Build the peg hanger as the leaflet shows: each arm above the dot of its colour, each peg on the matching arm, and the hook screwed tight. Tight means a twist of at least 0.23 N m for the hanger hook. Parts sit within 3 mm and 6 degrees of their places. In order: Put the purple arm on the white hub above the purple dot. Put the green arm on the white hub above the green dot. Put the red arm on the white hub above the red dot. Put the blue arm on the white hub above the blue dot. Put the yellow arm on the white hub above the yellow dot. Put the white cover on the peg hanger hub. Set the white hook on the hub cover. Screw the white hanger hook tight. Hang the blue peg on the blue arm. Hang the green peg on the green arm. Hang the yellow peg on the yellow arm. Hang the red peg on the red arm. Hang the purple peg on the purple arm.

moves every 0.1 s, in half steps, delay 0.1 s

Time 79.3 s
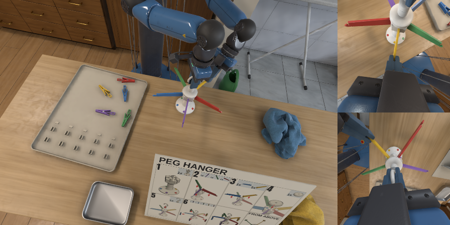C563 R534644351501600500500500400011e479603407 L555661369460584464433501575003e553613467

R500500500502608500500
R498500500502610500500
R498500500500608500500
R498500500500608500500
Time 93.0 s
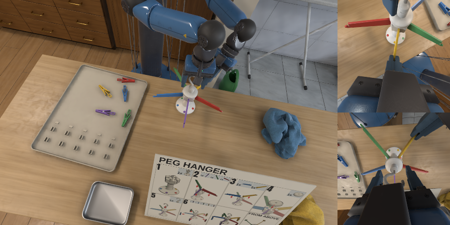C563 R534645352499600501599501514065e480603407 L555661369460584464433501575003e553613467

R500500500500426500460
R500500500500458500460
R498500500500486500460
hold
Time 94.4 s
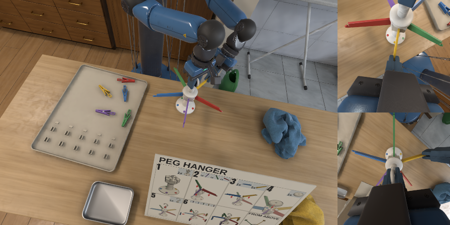C563 R534645352499600500587501548011e480603407 L555661370460584464433501575003e553613467

R500500500500588500500
R500500500498602500500
R500500500498606500500
R502500500500608500506
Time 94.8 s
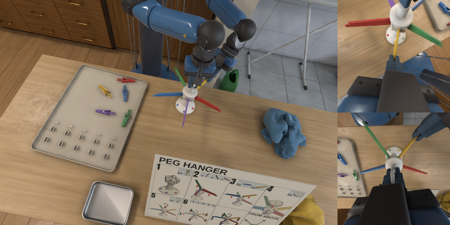C563 R534645352500600501598501478012e480603407 L555661370460584464434501575003e553613467

R500500500500610500500
R500500500500610500500
R500500500500608500500
R500500500500608500500
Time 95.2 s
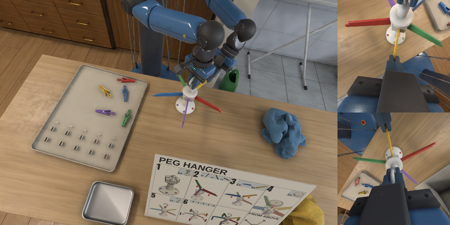C563 R534645352500600501558500419012e479603407 L555661369460584464434501575003e553613467

R500500500500608500500
R500500500500608500500
R500500500500610500500
R498500500500610500500
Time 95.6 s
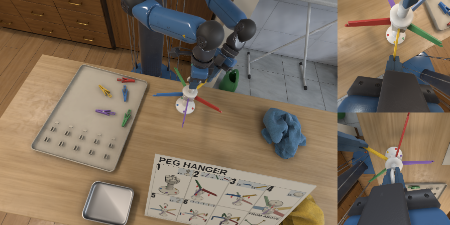C563 R534645351501600500480500402012e479603407 L555661370460584464434501575003e553613467

R498500500500608500500
R498500500502608500500
R498500500502608500500
R498500500500608500500
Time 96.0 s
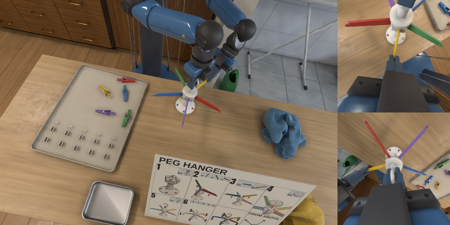C563 R534645351501600500414501448012e479603407 L555661369460584464434501575003e553613467

R498500500500608500500
R500500500500610500500
R500500500500608500500
R500500500500608500500
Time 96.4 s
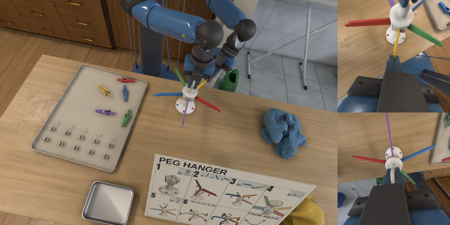C563 R534645351500600499407501538012e479603407 L555661370460584464434501575003e553613467

R500500500500608500500
R500500502500610500500
R498500502500608500500
R500500502500608500500
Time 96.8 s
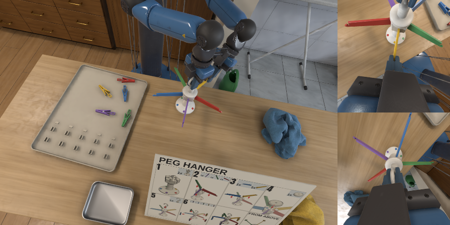C563 R534645351500600499465501594012e479603407 L555661370460584464434501575003e553613467

R500500500500608500500
R500500500500606500500
R500500502500594500500
R500500502500576500540
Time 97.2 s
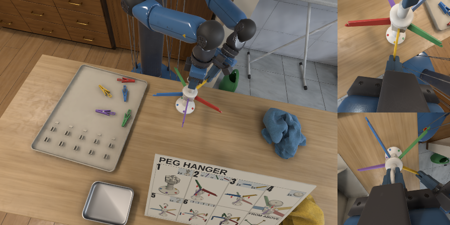C563 R534645351499600500533500594012e479603407 L555661370460584464434501575003e553613467

R500500502500544500540
R500500500500514500540
R500500500500502500540
R500498500500500500540
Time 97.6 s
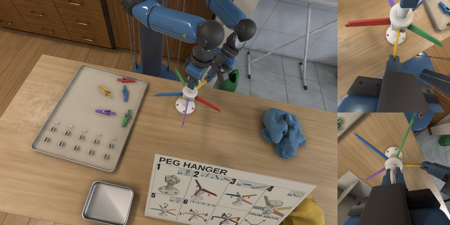C563 R534645351499600500558500582029e479603407 L555661370460584464433501575003e553613467

R500498500500500500537
hold
hold
R500500500500494500500
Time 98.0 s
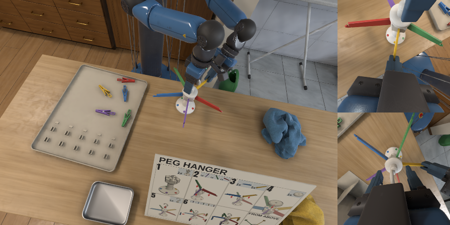C563 R534645351499600500558500582066e479603407 L555661370460584464433501575003e553613467

R500500500500472500500
R498500500500446500500
R498500500500424500500
R500500500500408500500
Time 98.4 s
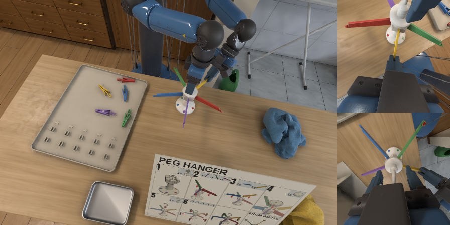C563 R533645351499600500524500597066e479603407 L555661370460584464433501575003e553613467

R500498500500402500500
R500498500500400500500
R500500500500400500500
R500500498500400500500
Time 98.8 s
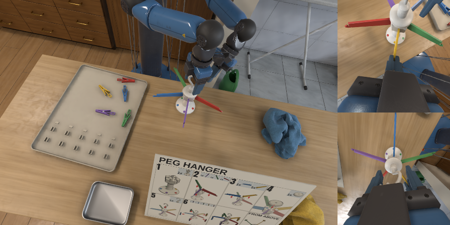C563 R534645351500600499451500587066e479604408 L555661370460584464433501575003e553613467

R500500498500402500500
R500500500500402500500
R500500500500400500500
R502498500500400500500
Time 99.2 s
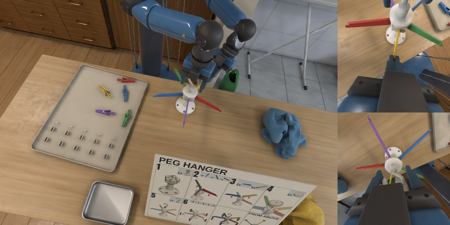C563 R534645351500600499408500539066e479604407 L555661370460584464433501575003e553613467

R502498500500400500500
R500500500500400500500
R500500500500402500500
R500500500500404500500
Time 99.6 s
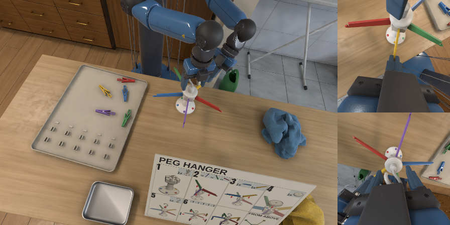C563 R534645351501600500410501456066e479603407 L555661370460584464433501575003e553613467

R500500500500416500500
R500500502500434500497
R500498502500462500500
hold
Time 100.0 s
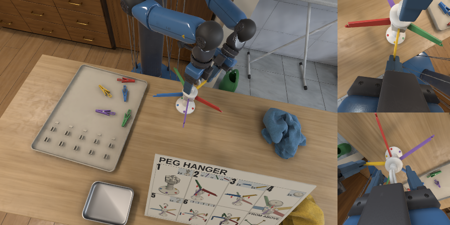C563 R534645351501600500441501419066e479603407 L555661370460584464433501575003e553613467

R500500500
R500500500500500502497
hold
R500500500500500500497
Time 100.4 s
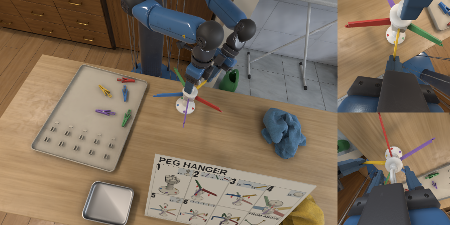C563 R534645351500600500443500418060e479603407 L555661370460584464433501575003e553613467

R500500500
R500500500500500500497
hold
R500498500500500500497
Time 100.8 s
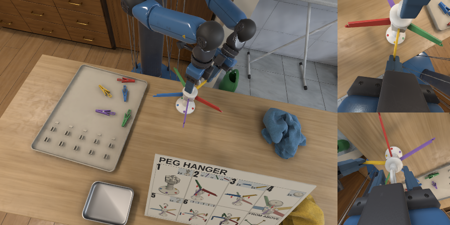C563 R534645351500600500443500418054e479603407 L555661370460584464433501575003e553613467

hold
R500500500500500500497
hold
R500500500500500500497
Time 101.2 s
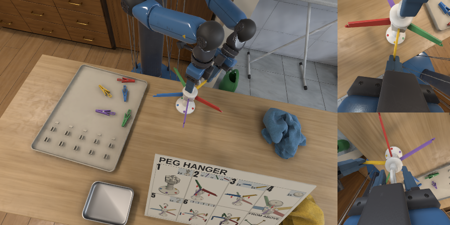C563 R534645351500600500443500418048e479603407 L555661370460584464433501575003e553613467

hold
R500498500500500500497
hold
R500500500500500500497
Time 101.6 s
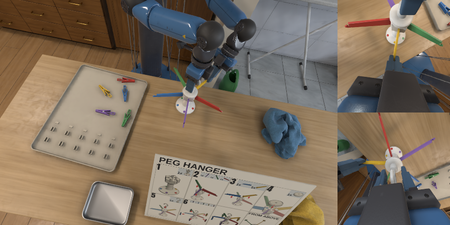C563 R534645351500600500443500418042e479603407 L555661370460584464433501575003e553613467

hold
R500500500500500500497
hold
R500500502500500500497
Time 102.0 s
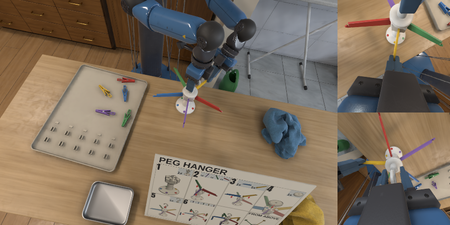C563 R534645351500600500443500418036e479603407 L555661370460584464433501575003e553613467

hold
R500498500500500500497
hold
R498500500500500500497
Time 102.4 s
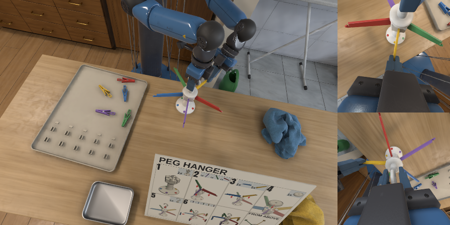C563 R534645351500600500443500418030e479603407 L555661370460584464433501575003e553613467

hold
R500500500500500500497
hold
R500500500500500500497
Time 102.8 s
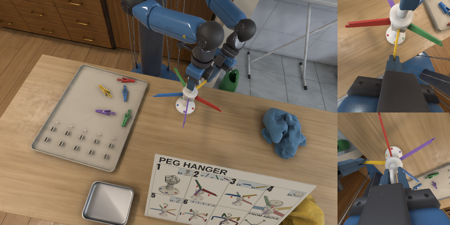C563 R534645351500600500443500418024e479603407 L555661370460584464433501575003e553613467

hold
R500500500500500500497
hold
R500498500500500500497
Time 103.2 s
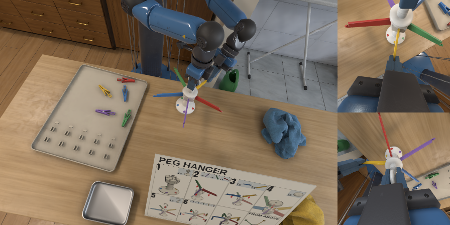C563 R534645351500600500443500418018e479603407 L555661370460584464433501575003e553613467

hold
R500498500500500500497
hold
R500500500500500500497
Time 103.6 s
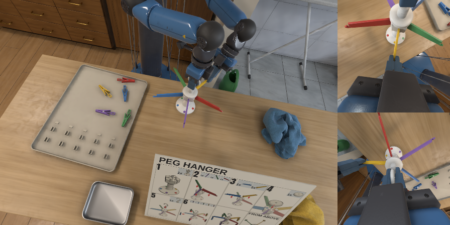C563 R534645351500600500443500418012e479603407 L555661369460584464433501575003e553613467

hold
R500500500500504500500
R498500500500518498500
R498500500500532498500
R500500500500542500500
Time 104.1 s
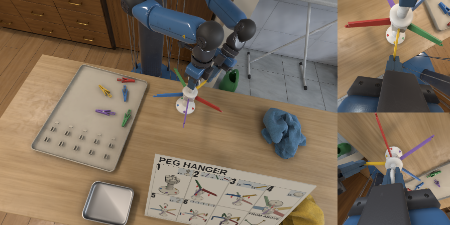C563 R534645351501600500435501424012e479603407 L555661369460584464433501575003e553613467

R500500500500546500500
R500500500500548500500
R500500500500548500500
R500500500500546500500
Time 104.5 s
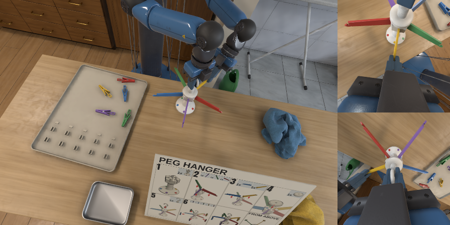C563 R534645351501600500413501451012e479603407 L555661369460584464433501575003e553613467

R498500500500546500500
R498500500500546500500
R500500500500540500500
R500500498500524500500
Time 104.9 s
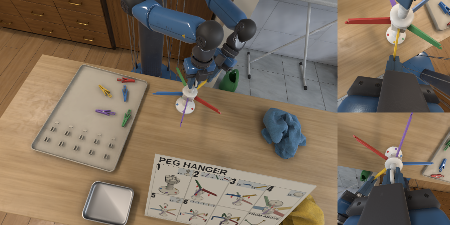C563 R534645351500600500401500485013e479603407 L555661369460584464434500575003e553613467

R500500498500510500506
hold
hold
hold
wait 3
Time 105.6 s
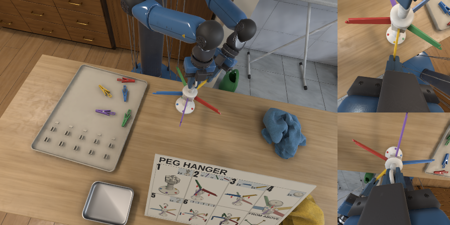C563 R534645351500600500401500488014e479603407 L555661369460584464434500575003e553613467

R500500498500504500527
hold
hold
hold
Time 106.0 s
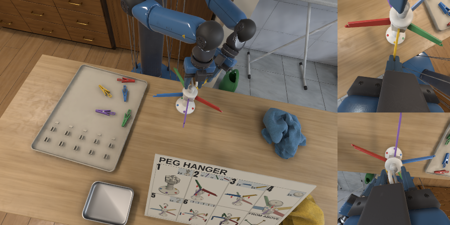C563 R534645351500600500401500490041e479603407 L555661370460584464433501575003e553613467

hold
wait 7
R500490500498498498500
R502474500494500494500
R502454498490500488500 L500500500498500500520
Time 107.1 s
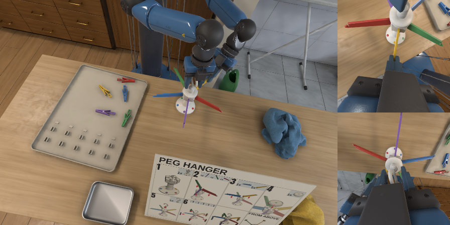C563 R534644351502600498401501489041e479603407 L555661369460584464433501575003e553613467

R504432496483500485500
R498424498481500483503 L500498500500500500500
R486430502483500485500
R456458507486500490495
